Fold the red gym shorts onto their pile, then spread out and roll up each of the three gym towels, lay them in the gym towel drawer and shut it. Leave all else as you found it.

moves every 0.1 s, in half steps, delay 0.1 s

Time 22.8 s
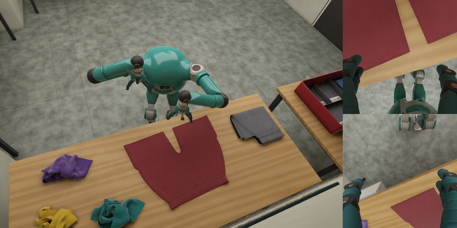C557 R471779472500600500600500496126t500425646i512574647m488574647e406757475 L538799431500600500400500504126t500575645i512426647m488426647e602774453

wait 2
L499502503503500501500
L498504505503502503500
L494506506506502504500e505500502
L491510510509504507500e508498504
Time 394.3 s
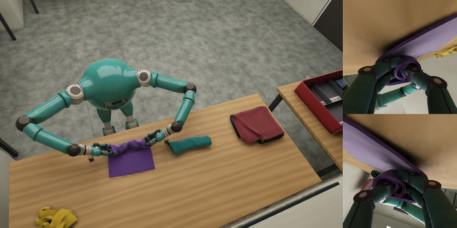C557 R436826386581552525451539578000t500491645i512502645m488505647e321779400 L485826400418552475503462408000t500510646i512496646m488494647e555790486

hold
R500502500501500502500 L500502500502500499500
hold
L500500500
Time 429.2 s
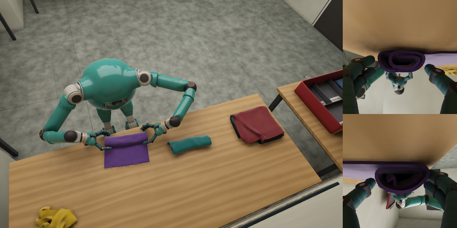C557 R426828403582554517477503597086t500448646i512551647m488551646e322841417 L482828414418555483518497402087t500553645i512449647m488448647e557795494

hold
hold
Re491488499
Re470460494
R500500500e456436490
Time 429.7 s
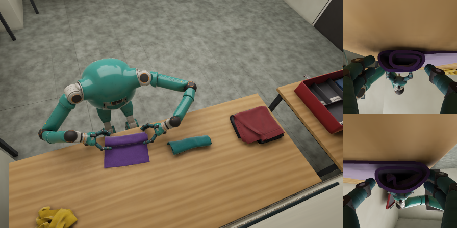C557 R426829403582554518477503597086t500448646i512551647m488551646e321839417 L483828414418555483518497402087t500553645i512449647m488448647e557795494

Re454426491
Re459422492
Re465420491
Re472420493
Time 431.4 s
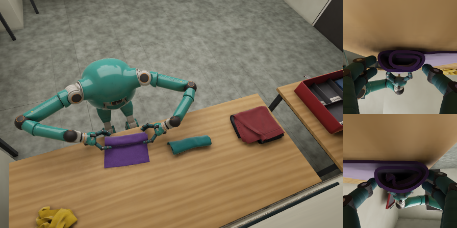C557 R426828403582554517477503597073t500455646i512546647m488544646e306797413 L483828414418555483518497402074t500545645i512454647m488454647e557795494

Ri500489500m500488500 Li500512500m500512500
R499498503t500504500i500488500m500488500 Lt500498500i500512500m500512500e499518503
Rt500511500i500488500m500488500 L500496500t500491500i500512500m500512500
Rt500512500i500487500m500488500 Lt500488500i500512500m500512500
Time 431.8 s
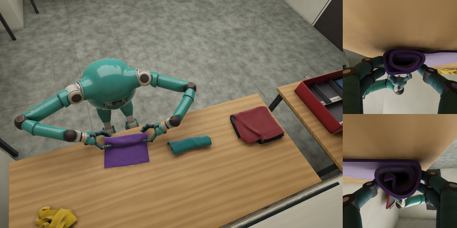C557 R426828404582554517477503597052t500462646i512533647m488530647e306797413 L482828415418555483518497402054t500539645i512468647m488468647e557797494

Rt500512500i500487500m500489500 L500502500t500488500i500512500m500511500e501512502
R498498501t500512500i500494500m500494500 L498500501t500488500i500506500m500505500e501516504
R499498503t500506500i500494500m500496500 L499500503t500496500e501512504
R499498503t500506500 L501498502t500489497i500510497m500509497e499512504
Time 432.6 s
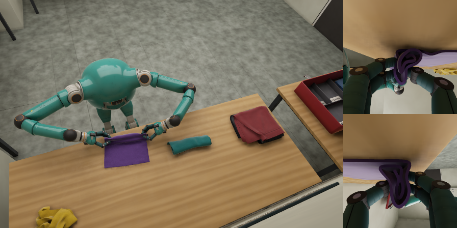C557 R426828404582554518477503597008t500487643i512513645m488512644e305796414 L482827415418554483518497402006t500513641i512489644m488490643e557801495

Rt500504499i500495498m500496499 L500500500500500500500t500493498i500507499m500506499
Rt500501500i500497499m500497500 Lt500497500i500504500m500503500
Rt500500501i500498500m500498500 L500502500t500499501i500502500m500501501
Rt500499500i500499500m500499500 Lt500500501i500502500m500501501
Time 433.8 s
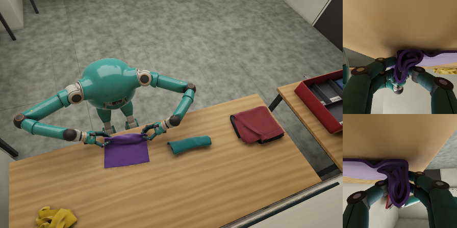C557 R426828405582554517477503597014t500483645i512514647m488514647e305796414 L482828415418554483519497402013t500518645i512487646m488488647e557801495

hold
R500496500507502495500 L500496500503498508500m500501499e499512503
R499490498516506490500 L500490500508496516500e498528507
R499488496519508487500 L500488500509494520500e496536508
R499488498518506485500 L502486499509492520500e495540508
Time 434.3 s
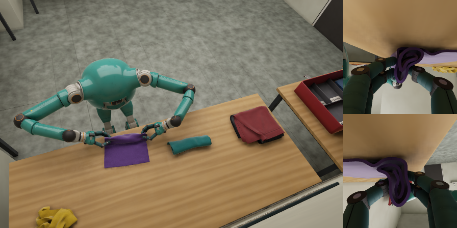C557 R426826404585549519480497598014t500483645i512514647m488513647e304797415 L482826415414548483521502402013t500518645i512487647m488488646e557803496

R500486500518506485500 L501486502510492522500e494538506
R499486498518506485500 L501488502512494521500e493538505
R499488498518506485500 L500488500509494520500e491542505
R497488499518508485500 L500486500509494520500e489544506
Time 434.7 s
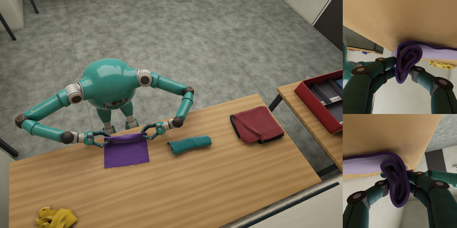C557 R425823404591536521484486598014t500482645i512514646m488513647e302803418 L482823415409536481525513404013t500518646i512487646m488488646e556811498

R498492501511506490500 L500490500507496514500e492532507
Le496510501
hold
hold
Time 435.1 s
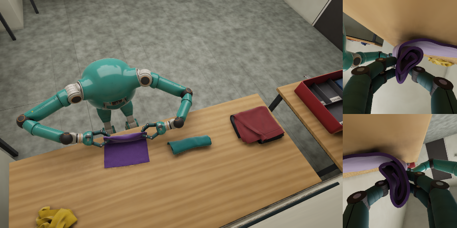C557 R425821404594529520486480597014t500482645i512514646m488513647e301807421 L482821415406529480526519405013t500518646i512487646m488488646e554818498

hold
R502498499504500501500 L501500502504498501500
R502498499509502501500t500507498i500495499m500494498 L501500502507498502500t500493497i500506498m500505498e498510501
R500500500509502501500t500517493i500487495m500487494 L500502500510498503500t500483493i500513495m500512495
R500500500509502501500t500526487i500480491m500479490 L500500500510496503500t500475487i500520491m500519491e496512499
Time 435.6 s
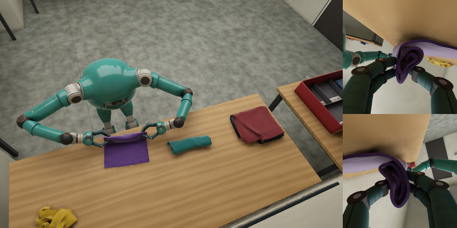C557 R426821404594529520486477596013t500483645i512513646m488513647e301807420 L482821416406529480527522406012t500518645i512488646m488489646e554818499

R500498500509502501500t500527485i500479490m500479490 L501498502509496501500t500474486i500520490m500520490
R500498500510502503500 L501500502509498501500
R500500500510504503500 L500500500509498501500
R502500499510504503500 L500500500510496503500i500518491
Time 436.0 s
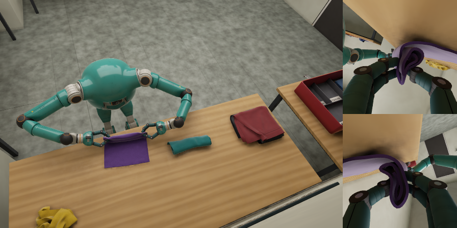C557 R426821404593529521488471595005t500487644i512510645m488509645e301806420 L482821416406529480529529409004t500514644i512492645m488492645e554819499

R501500497518506504500 L500500500518494504500
R501500497527508505500 L502500499528492507500
R499500498532510507500 L501500497532490507500
R499500498535510509500 L501502497534488507500
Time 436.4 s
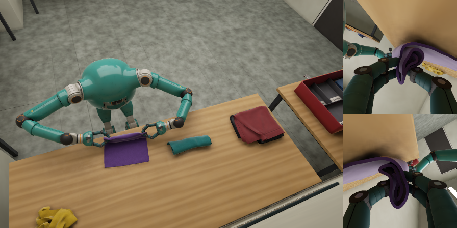C557 R426821403594529520493458590005t500487644i512509645m488509645e301805420 L482821416406529480531542415004t500514644i512493645m488492645e554818499

R499500498534510507500e501494497 L501502497534488507500e506478500
R501500496534512507500e500504500 L499500498532490507500
R501500496532512507500 L500500500532490507500
R501498497532510507500e503496497 L502500499535488509500
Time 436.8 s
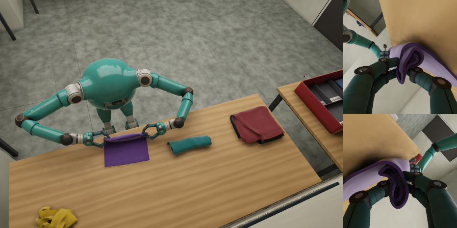C557 R426821403594529521503436577005t500487644i512509645m488509645e301803419 L482822415406529480535563431003t500513644i512493644m488493645e555814499

R499500498535510509500e500504500 L502500499534488507500m500518491
R499502498535510509500 L501500497534490507500
R499500498532510507500 L499500498532490507500
R501498497532510507500m500480490e501498497 L502500499532488507500
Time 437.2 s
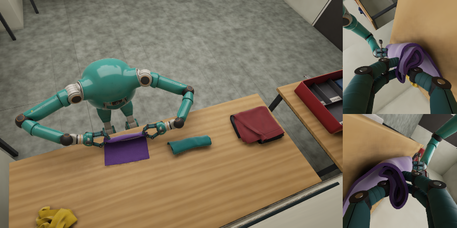C557 R426821402593529521512419557005t500487644i512509645m488509645e302803419 L482822415406529480535581453003t500513644i512494644m488493644e556811499

R501500497534510507500 L502500499532488507500
R501500497534510507500e502502499 L501500497534490507500i500517491e499502498
R499500498532512507500e501502502 L501500497534490507500
R499502498532512507500 L502500499532490507500
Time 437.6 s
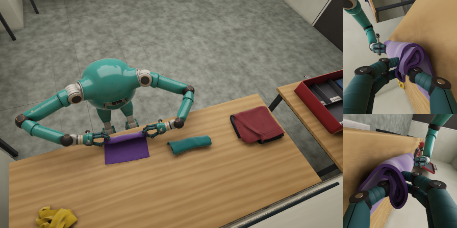C557 R426821402593529521520408534004t500487644i512508645m488509645e302803418 L483822415407529479534591477002t500513644i512494644m488494644e556810499

R499502498535510509500e502506499 L502500499532488507500t500476487e500500500
R501500497532508507500e503510497 L501500497532488507500
R499500498518506504500 L502500499521494505500e499506496
hold
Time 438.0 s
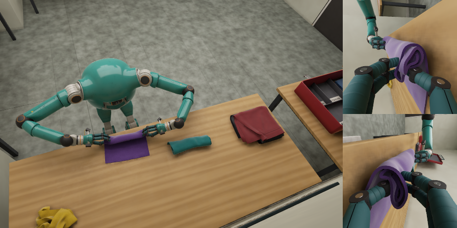C557 R426821401593529521527404509004t500487644i512508645m488509645e302804418 L483822414407529479529596503001t500512644i512494644m488494644e556810498

hold
hold
hold
R499498498517504505500 L501500497514494503500
R501498497531510508500e503496497 L501500497530490506500
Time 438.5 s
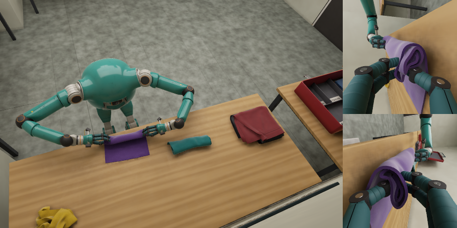C557 R426821401593529521528404507004t500487644i512508645m488509645e302804418 L483822414407529479528596506001t500512644i512494644m488494644e556811498

R501500496535512509500 L501500497534490507500e501494497
R499500496534512507500e500500500 L501500497534488507500e497508499
R499500496535510509500e500504500 L501500497534488507500i500517492
R501500496535510509500 L503500497535488509500
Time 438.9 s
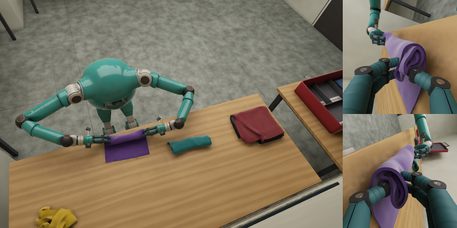C557 R427821400594529521533407482004t500487644i512508645m488509645e303803418 L483822414407529479522593530001t500512644i512494644m488494644e556811498

R501500496535512509500e503494497 L503500497535490509500
R501500496533512509500e500500500 L503500497534490507500e499504496
R499500498533510509500 L501500497534488507500
R499500496534510507500 L501500497535488509500
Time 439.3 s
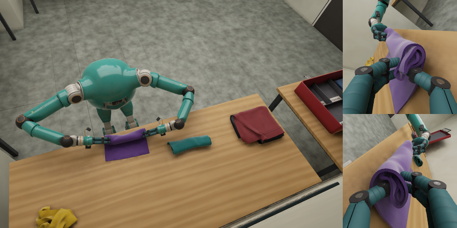C557 R427821400593529521536418456004t500487644i512508645m488509645e303803417 L483821413407529479514583555001t500512644i512494644m488494644e556810497

R501500496535512509500e500500500 L503498497535488509500e501498497
R501500497535512509500 L503500497534490507500
R501498497535510509500 L503502497534490507500
R499498496535510509500e502500499 L503500497534488507500e501498502
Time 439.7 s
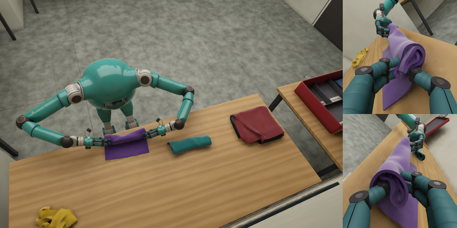C557 R427822399593529521536434433004t500487644i512508645m488509645e303803417 L483822412407529479504566575001t500512644i512495644m488494644e556810497

R499500496535512509500 L503500497535488509500
R499502498534512507500e500500500 L501500497535490509500e499504496
R501500497534510507500e503500497 L501500497534490507500
R501500496535510509500e503502497 L501500497534488507500
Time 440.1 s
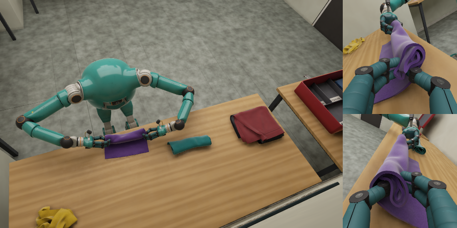C557 R427822398593529521533456416004t500487644i512508645m488509645e304803416 L483822412407529479493544589000t500512644i512495644m488494644e556810496

R499500496533512509500 L503498497534488507500e500500500
R499500496533512509500e500498500 L504500499535488509500
R501500496533510509500 L503502497535488509500m500518492e499502496
R501500496533510509500e503500497 L501500497532490507500m500518491
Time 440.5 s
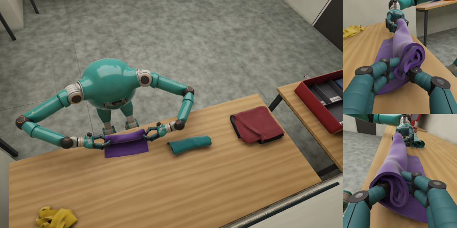C557 R427822398593530521527481406004t500488644i512508645m488509645e304803416 L483822411407530478483519597000t500512643i512495644m488494644e556809496

R501500496535510509500 L501500497532490507500i500517492
R501500497535510509500e502504499 L501500497534488507500t500476487e501496497
R501500496533512509500 L501500497534488507500e498508501
R501500496532512507500e500500500 L501500497532490507500
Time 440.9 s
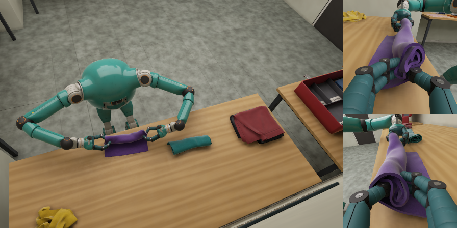C557 R428822397593530522520507402004t500488644i512508645m488509645e305803415 L484821410407530478475494597000t500512644i512495644m488494645e556809495

R499500496532510507500e502506499 L503502497533490509500
R499502496533510509500 L501502496535488509500e501496496
R501500496533510509500 L501500496534488507500e499504498
R501500496533510509500e501496497 L501500497532490507500
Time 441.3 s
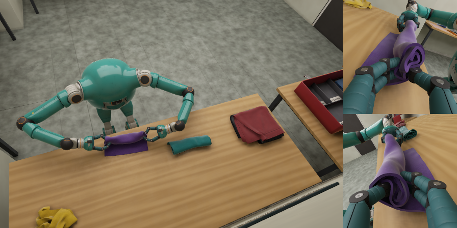C557 R428822396593530521511532406004t500488644i512508645m488509645e305803415 L484822409407530478468468589000t500511644i512495644m488494645e556809495

R501500496533510509500 L503500497532490507500
R501500497532512507500e500502500 L503500497532488507500
R501500497532512507500 L501502497534488507500e500502500
R499502498535510509500e500506500 L501500497534488507500
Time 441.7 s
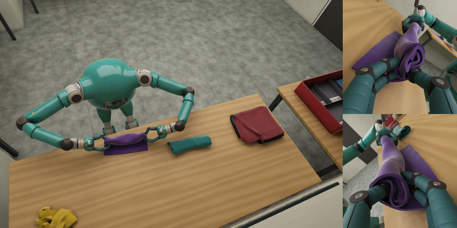C557 R428822395593531521501555416004t500488644i512508645m488509645e305802414 L484822408407531478464446576000t500511644i512495644m488494645e556808494

R501500496533510509500 L501500497532488507500
R501502496533510509500 L501500497533490509500i500517491
R501500496533510509500e499498498 L501500497535490509500
R501500496531510508500 L501500496532490506500m500518490e499504496
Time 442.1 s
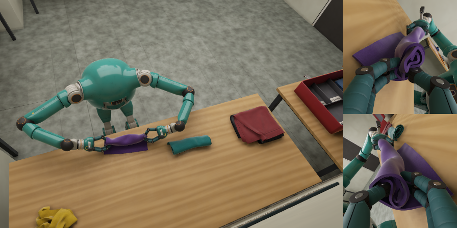C557 R428822395592531522491574433004t500488644i512508645m488509645e306802413 L484822408408531478462427557000t500511644i512495644m488494645e556807494

R499500498518506504500 L501500497518492504500
R499500498507502502500 L502502499507498502500
hold
hold
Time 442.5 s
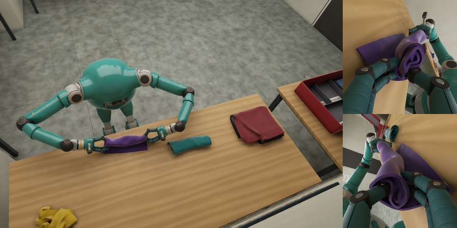C557 R428822394592531522485582445003t500488644i512508645m488509645e306802413 L484822407408531478462418543000t500511644i512495644m488494645e556808493

hold
R500500500514506503500 L500500500514494503500
R501500497526510508500 L501498497527490505500
R501500497529510509500 L501498497532488506500
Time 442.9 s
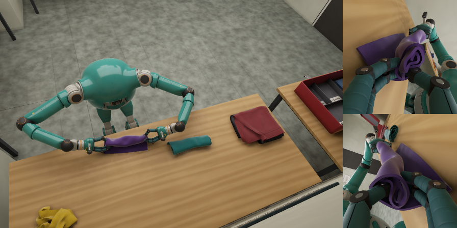C557 R428823394592532522483584449003t500488644i512508645m488509645e306801413 L484822407408532478462416539000t500511644i512495644m488494645e556808493

R501500496529510511500e501500497 L503500497530488506500
R501500496529512511500 L501500497530488506500
R502500495529512511500 L501498496532488506500e499502498
R503500497529510511500 L501498496531488504500
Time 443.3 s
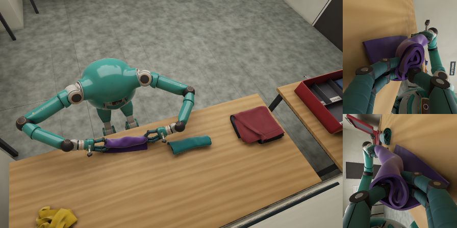C557 R428823393592534522474592470003t500488644i512508645m488509645e307800412 L485822406408533477463408515000t500511643i512495644m488494645e556805493

R501502496531512508500 L503500497531488504500
R501502496531512508500 L503500497532488506500
R501500497529510511500 L501500497532488506500
R501500496529510511500 L501500496530488506500
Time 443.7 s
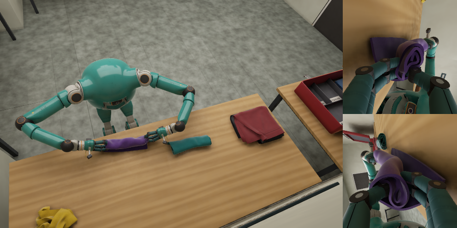C557 R429823393591535521466594493003t500488644i512508645m488509645e307797411 L485822406409535477466406490000t500511643i512495644m488494645e556804492

R501500496529512511500 L501498496530488506500
R501500496529512511500 L501498497532488506500
R501500497529512509500 L501500497531488504500
R503500497529512509500 L501500497529488504500
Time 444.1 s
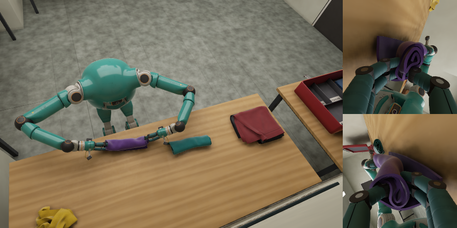C557 R429823392590537522459590517003t500488644i512508645m488509645e308794410 L485822405410537477472410466000t500511643i512495644m488494645e556802491

R503500497526510512500 L502500499529488502500
R501500497526510512500 L503498501528486501500
R502500499526512512500 L503500501528486501500
R502500499524512513500 L503498501529486502500
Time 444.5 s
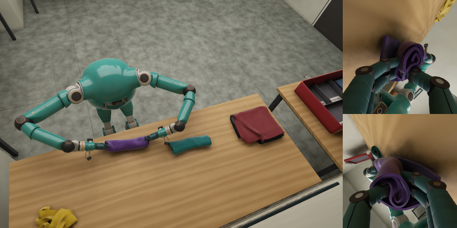C557 R430823391589540522454581538003t500488644i512508645m488509645e310792409 L486822404411540477478419445000t500511643i512495644m488494645e556799491

R503498497524512513500 L503500501529486502500
R503498497526512512500 L503500501528486501500
R504500499524510513500 L503500501526488501500
R502500499515506507500 L502498499515492501500
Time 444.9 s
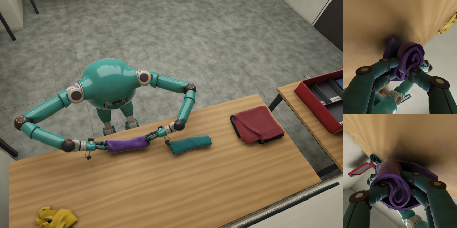C557 R430823391587544522452568556003t500488644i512508645m488509645e311790408 L486822405413544476486433427000t500511643i512495644m488494645e557795491

R500500500 L502500499
hold
hold
hold
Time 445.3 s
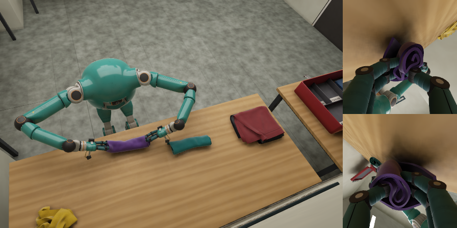C557 R431823391586545523451562561003t500488644i512508645m488509645e312790407 L486822405414545476488438423000t500511643i512495644m488494645e557794491

R511496507496496501500 L512498509497502499500
R523492511492494501500 L524494519494504496500
R528490513489492500500 L529494521492504495500
R529492515489492500500e521500482 L532494523492502496500
R540496517492494501500e529500475 L540496524495502498500
